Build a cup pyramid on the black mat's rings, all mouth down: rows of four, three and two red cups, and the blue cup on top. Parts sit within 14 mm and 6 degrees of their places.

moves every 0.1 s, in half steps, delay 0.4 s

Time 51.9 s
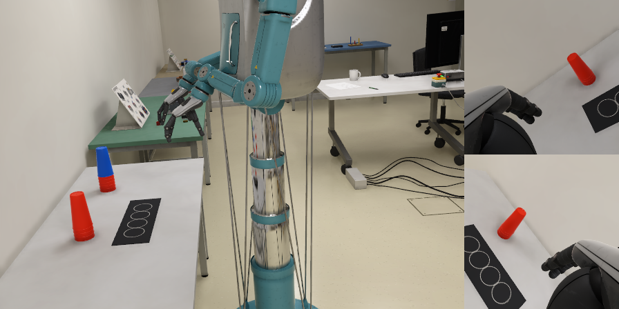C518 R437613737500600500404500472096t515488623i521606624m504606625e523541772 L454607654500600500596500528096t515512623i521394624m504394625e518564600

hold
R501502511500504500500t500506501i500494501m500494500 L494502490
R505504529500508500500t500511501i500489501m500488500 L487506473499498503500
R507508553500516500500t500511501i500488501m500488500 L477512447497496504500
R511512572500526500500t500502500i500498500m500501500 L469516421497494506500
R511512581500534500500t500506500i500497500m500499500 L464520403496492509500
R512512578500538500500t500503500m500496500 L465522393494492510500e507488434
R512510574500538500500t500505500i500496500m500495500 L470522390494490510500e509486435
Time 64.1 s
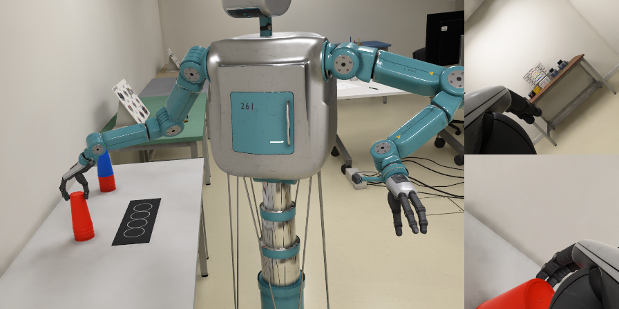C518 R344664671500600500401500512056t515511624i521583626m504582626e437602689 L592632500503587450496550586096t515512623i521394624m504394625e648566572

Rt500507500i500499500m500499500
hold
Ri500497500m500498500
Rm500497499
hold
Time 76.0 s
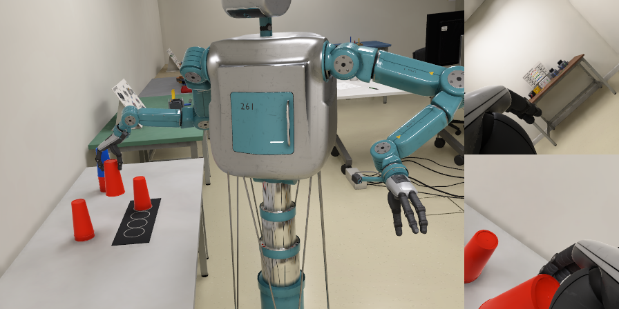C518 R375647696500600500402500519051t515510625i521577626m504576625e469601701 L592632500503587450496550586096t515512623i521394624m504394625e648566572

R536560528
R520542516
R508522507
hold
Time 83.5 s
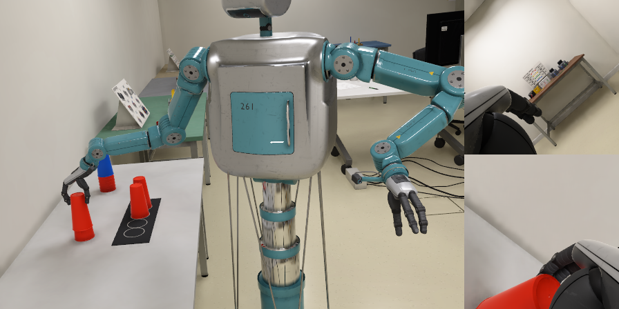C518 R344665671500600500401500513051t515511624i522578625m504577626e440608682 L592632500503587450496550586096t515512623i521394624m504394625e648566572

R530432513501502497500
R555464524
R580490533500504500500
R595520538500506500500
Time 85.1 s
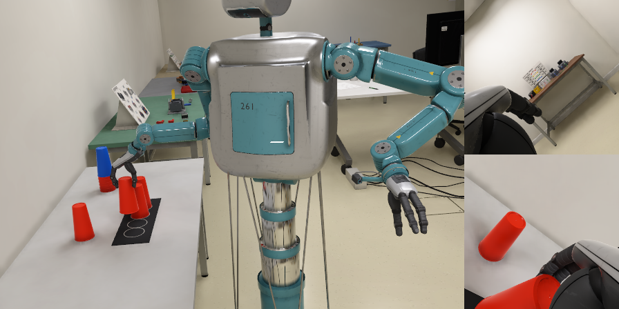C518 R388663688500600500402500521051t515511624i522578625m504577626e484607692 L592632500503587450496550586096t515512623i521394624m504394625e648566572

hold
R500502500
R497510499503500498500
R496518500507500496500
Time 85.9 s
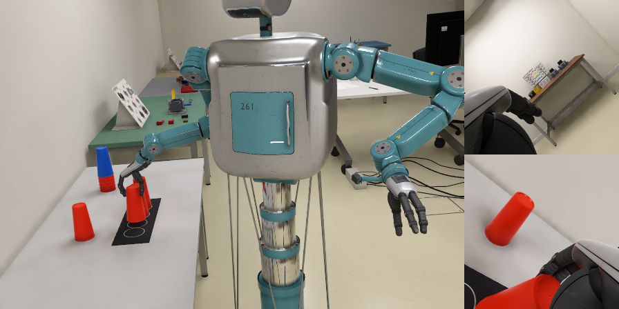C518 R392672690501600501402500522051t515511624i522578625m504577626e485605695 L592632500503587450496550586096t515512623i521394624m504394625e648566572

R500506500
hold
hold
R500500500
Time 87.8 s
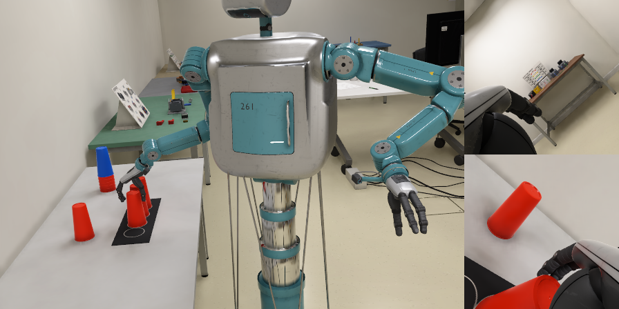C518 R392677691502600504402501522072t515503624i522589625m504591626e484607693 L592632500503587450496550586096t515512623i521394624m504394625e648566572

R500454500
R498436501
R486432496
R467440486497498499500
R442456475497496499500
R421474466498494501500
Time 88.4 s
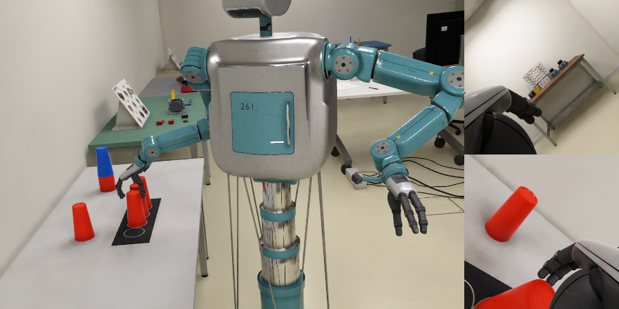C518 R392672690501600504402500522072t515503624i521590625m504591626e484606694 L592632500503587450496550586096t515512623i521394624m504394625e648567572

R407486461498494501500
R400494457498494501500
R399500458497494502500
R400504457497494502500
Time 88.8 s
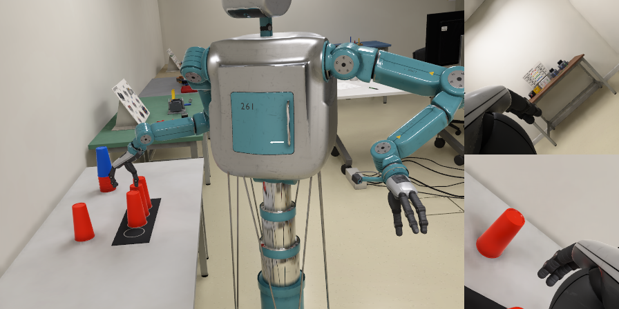C518 R385660688502600503402501520072t515503624i521590625m504591626e479604698 L592632500503587450496550586096t515512623i521394624m504394625e648566572

R406506459498494501500
R413514464498494501500
R434522473
R461526483
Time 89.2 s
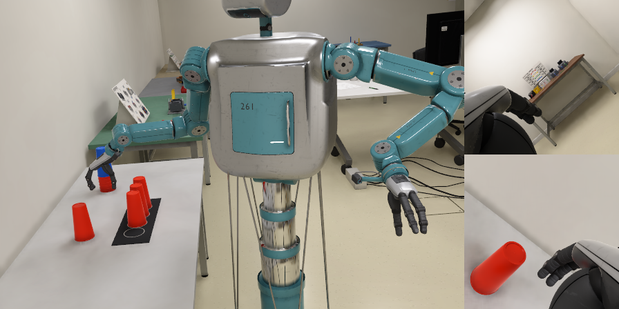C518 R365658679501600502401501516072t515503624i521590625m504591626e459606695 L592632500503587450496550586096t515512623i521394624m504394625e648566572

R482522492
hold
hold
hold
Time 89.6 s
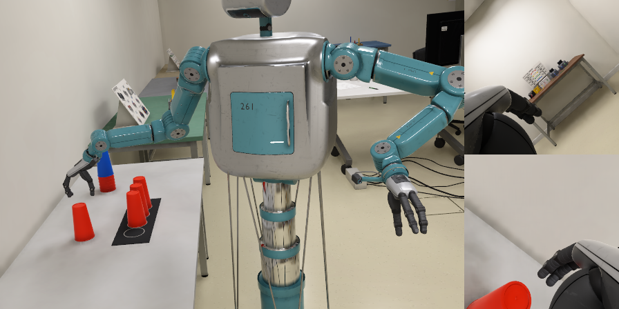C518 R347661672501600500401501512072t515503624i521590625m504591626e441605687 L592632500503587450496550586096t515512623i521394624m504394625e648566572

hold
R500514500t500504500i500496500m501497499
R499532498t500506500i500494500m501495499
R499550498t500506500i500494500m500495500
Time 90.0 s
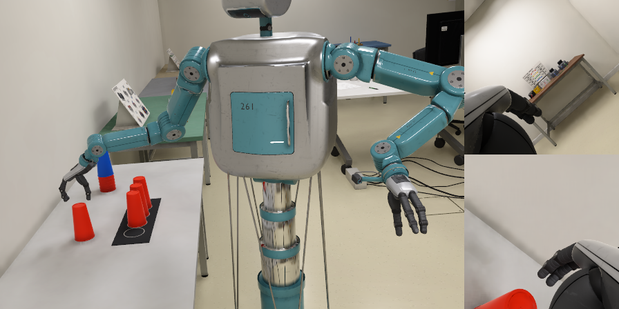C518 R345664671500600500401500512072t515503624i521590625m504591626e439605685 L592632500503587450496550586096t515512623i521394624m504394625e648566572

R500558500t500505500i500494500m500495500
R502550499t500505500i500494500m500495500
R502536499499500503500t500505500i500494500m500495500
R500520500t500504500i500495500m500495500
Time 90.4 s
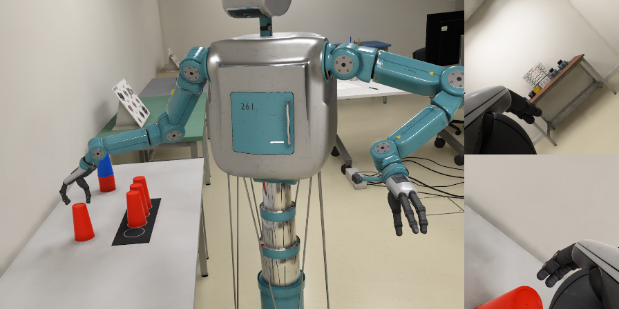C518 R344668671500600500401500512064t515507624i521586625m504587625e438606684 L592632500503587450496550586096t515512623i521394624m504394625e648566572

Rt500499500i500500501m500495500
Rm500495500
Rt500501500i500499500m500501500
Rt500507500i500496499m500501500
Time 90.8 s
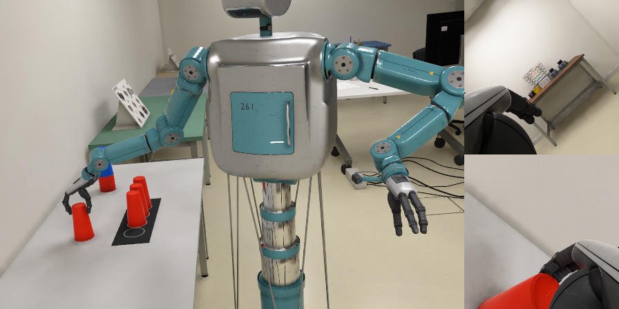C518 R345678670500600500401500512053t515512624i521580625m504581625e437608680 L592632500503587450496550586096t515512623i521394624m504394625e648566572

hold
Rm500499500
Rt500505500m500498500
hold
R500492500
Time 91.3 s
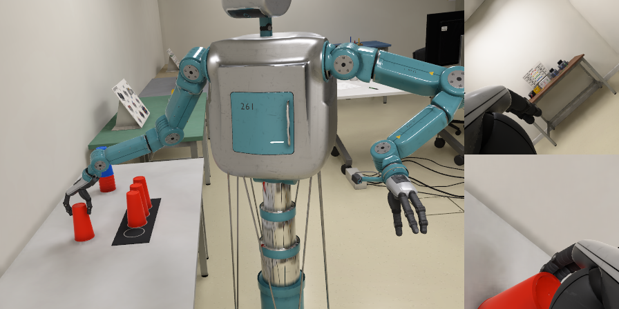C518 R345678671499600500401500512052t515512624i521579625m504579625e437608679 L592632500503587450496550586096t515512623i521394624m504394625e648566572

R500480500
R507460501
R518438499500502500500
R537422500
R557414500
R571414499501504497500e560492546
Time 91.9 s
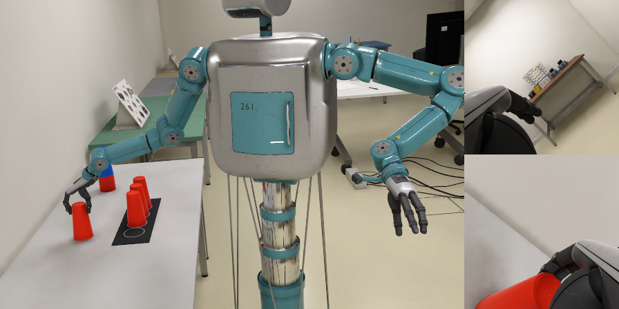C518 R345676670499600500401499512052t515512624i522579625m504579625e438608680 L592632500503587450496550586096t515512623i521394624m504394625e648567572

R579418497
R581422498499504498500
R584424499499504498500
R587428499499504498500
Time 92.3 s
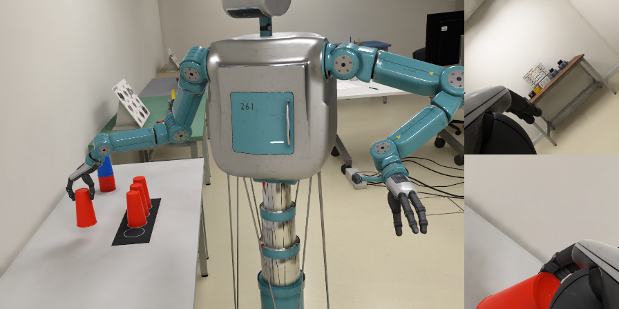C518 R352661670499600500401499513052t515512625i522579625m504579625e446607688 L592632500503587450496550586096t515512623i521394624m504394625e648566572

R589438498501504497500
R587460499501504497500
R580490499
R564524499499502498500
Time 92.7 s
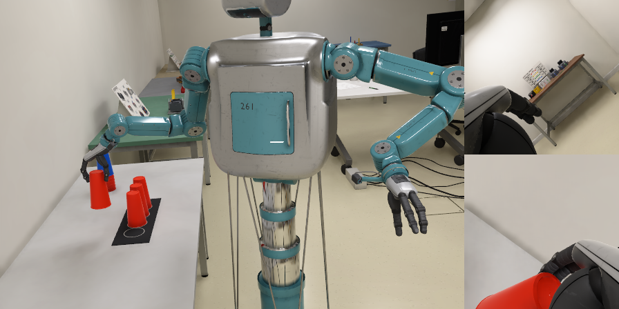C518 R369644670499600500401499516052t515512625i522579625m504579625e460606695 L592632500503587450496550586096t515512623i521394624m504394625e648567572

R543554499499504498500
R522580499e541510479
R508600498500502500500e523506487
R502608499500502500500e501496506
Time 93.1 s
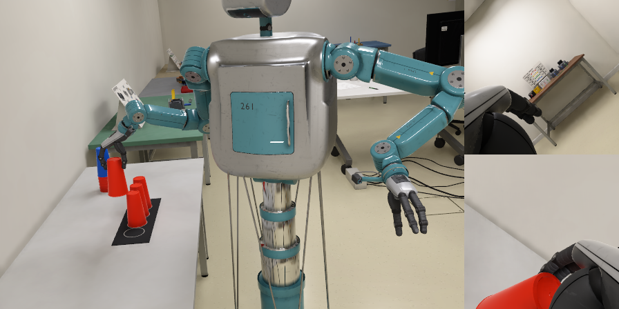C518 R386635670500600500402500519052t515512625i522579625m504579625e474604698 L592632500503587450496550586096t515512623i521394624m504394625e648567572

R500606500e484488520
R501588502500502500500e476486523
R501562502e478488517
R500534500e485492511
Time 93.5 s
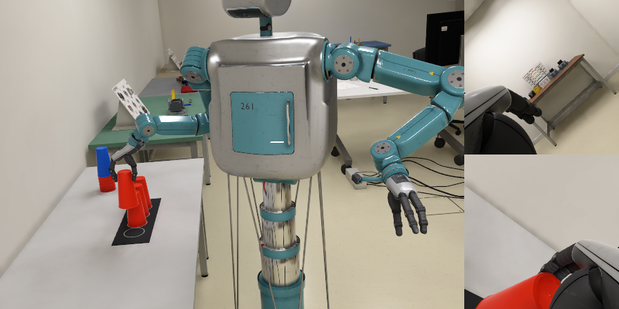C518 R392651670500600500402500521052t515512625i522579625m504579625e483606694 L592632500503587450496550586096t515512623i521394624m504394625e648567572

R500514500e493496504
hold
hold
hold
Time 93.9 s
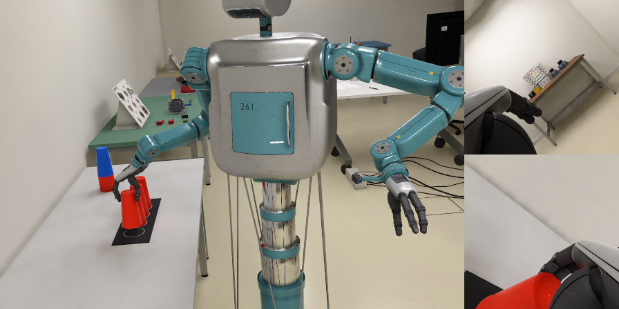C518 R392669670500600500402500522052t515512625i522579625m504579625e479603698 L592632500503587450496550586096t515512623i521394624m504394625e648566572

R502508503
R504518507
R506524506e498500501
R502524503e493498504
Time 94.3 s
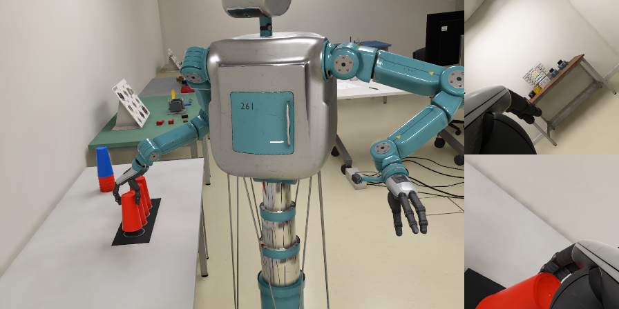C518 R392671670500600500402500522052t515512625i522579625m504579625e478603699 L592632500503587450496550586096t515512623i521394624m504394625e648566572

R499520503e490496506
R500514500e491496505
R501508502
R500502500
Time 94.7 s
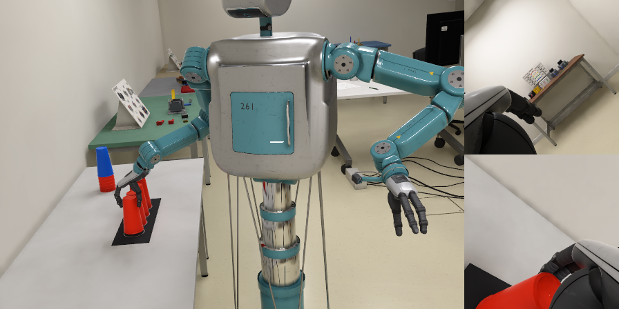C518 R393675671500600500402500522052t515512625i522579625m504579625e478603698 L592632500503587450496550586096t515512623i521394624m504394625e648567572

hold
hold
Rt501504500i499497500
Rt500501500i500499500m500499500
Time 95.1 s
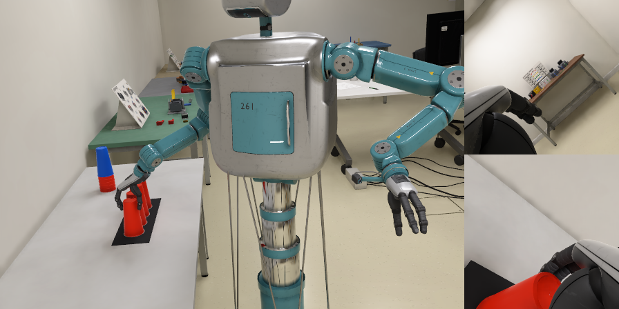C518 R393677671500600500402500522052t515512625i522579625m504579625e477603699 L592632500503587450496550586096t515512623i521394624m504394625e648566572

Rt500499500i500501500m500501500
Rt500499500i500501500m500502500
Rt500498500i500502500m500503500
Rt500497500i500503500m500503500
Rt500494500i500506500m500507500
Rt500493500i500508500m500509500
hold
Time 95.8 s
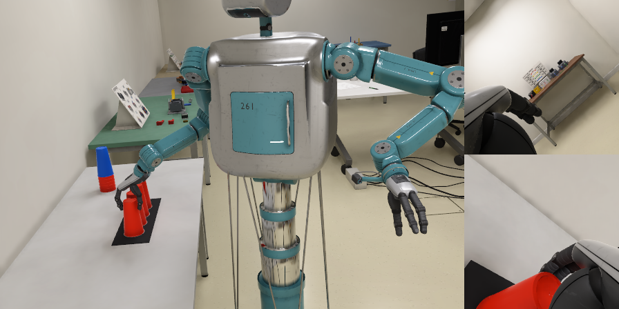C518 R393677671500600500402500522054t515511625i521581625m504580625e477603699 L592632500503587450496550586096t515512623i521394624m504394625e648566572

hold
R500498500
R500486500
R500468500
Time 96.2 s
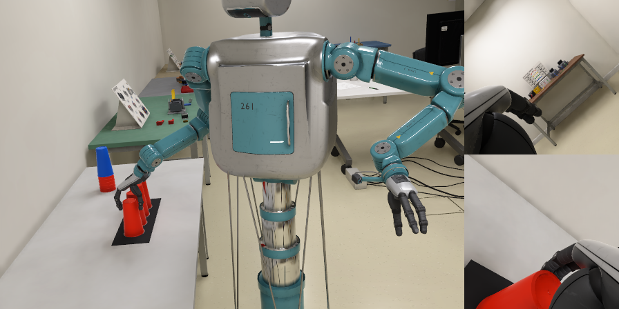C518 R393677671500600500402500522066t515506625i522587625m504587625e477603699 L592632500503587450496550586096t515512623i521394624m504394625e648566572

R500444500
R500424500
R500408500e495462535
R500404500
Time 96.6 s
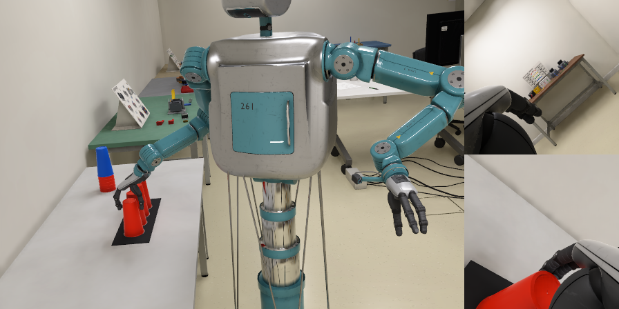C518 R393676671500600500402500522072t515503625i522590625m504590625e477602700 L592632500503587450496550586096t515512623i521394624m504394625e648566572

R500408500
R500418500
R500438500
R500460500
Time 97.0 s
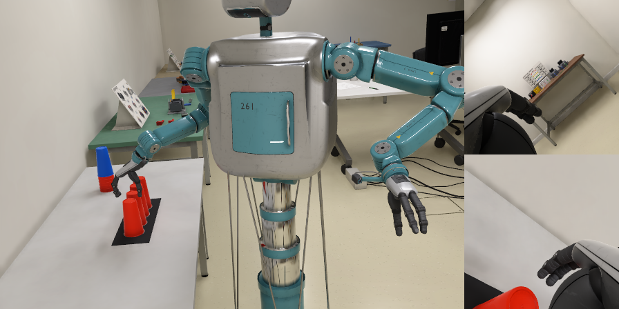C518 R393661671500600500403500522072t515503625i522590625m504590625e477597705 L592632500503587450496550586096t515512623i521394624m504394625e648566572

R500480500
hold
hold
hold
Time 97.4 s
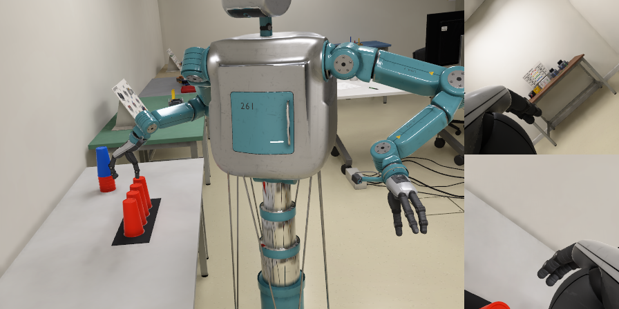C518 R393644671500600500402500522072t515503625i522590625m504590625e476590710 L592632500503587450496550586096t515512623i521394624m504394625e648566572

B499499499
B495495497
R498500501 B489490494
B483486491
B478481487
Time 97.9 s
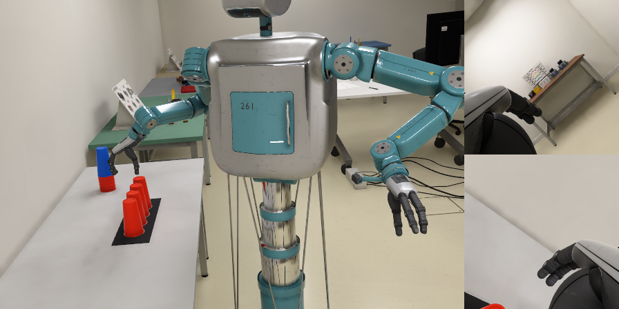C518 R393642671500600500402500522072t515503625i522590625m504590625e475589711 L592632500503587450496550586096t515512623i521394624m504394625e648566572

B473477484
B468472482
B463469480
B459466477
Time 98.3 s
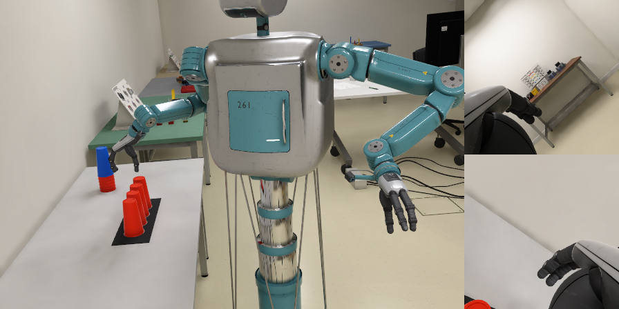C518 R392642681500600500403500524072t515503625i522590625m504590625e474589717 L587632506502587450498550587096t515512623i521394624m504394625e645566575

B455463475
B452460473
B450458471
B448456470
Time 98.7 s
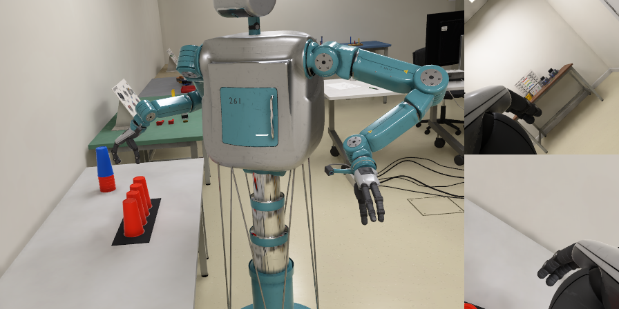C518 R389642707500600500405500530072t515503625i522590625m504590625e474589737 L573632521499587450503550587096t515512623i521394624m504394625e636566586

B447455470
B446455470
B445455469
B445455469
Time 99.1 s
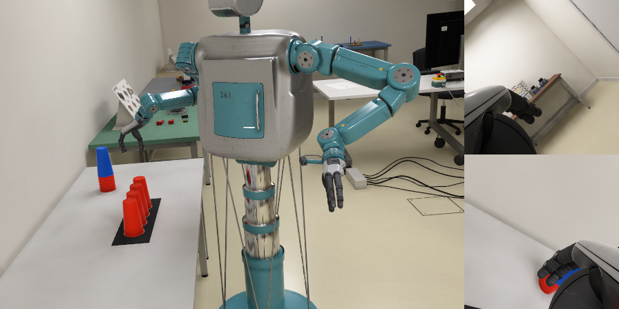C518 R387642745500600500407500538072t515503625i522590625m504590625e474589767 L555632544494587450510550586096t515512623i521394624m504394625e624567604

B447455470
B449457472
B451459473
B454461474
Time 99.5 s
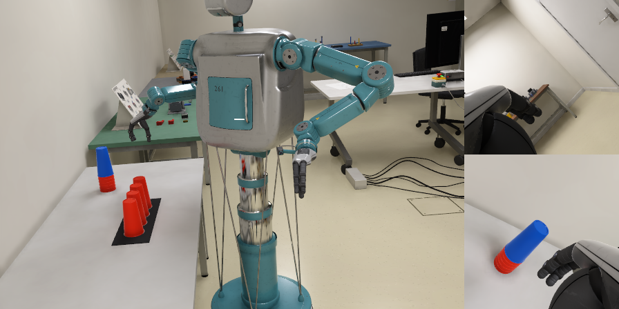C518 R389642788500600500411500546072t515503625i522590625m504590625e478589801 L538632572490587451518550585096t515512623i521394624m504394625e612567625

B457464475
B461467478
B465471480
B470474483
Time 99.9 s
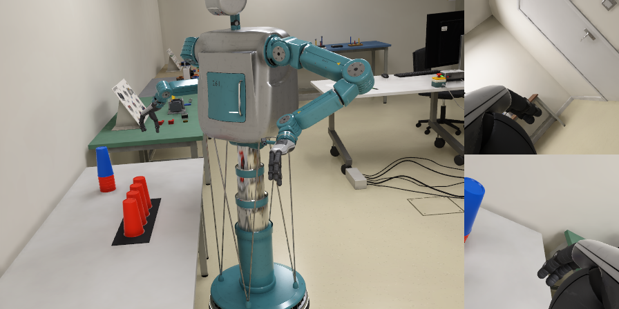C518 R395642827500600500416500554072t515503625i522590625m504590625e485589834 L524632599486587452525550583096t515512623i521394624m504394625e602567646

B475479486
B481483489
B486488492
B492492495
